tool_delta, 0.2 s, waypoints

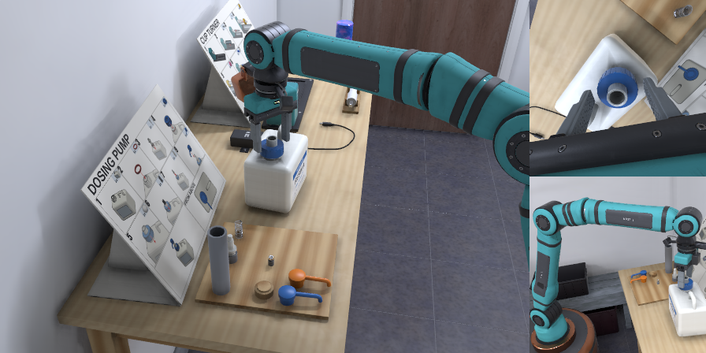R 10 644 1070, 2 100 -1, -82 1 -58, 68. Camera 815, 0 57 82, 100 1 0

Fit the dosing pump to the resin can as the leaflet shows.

R506503468500500500494
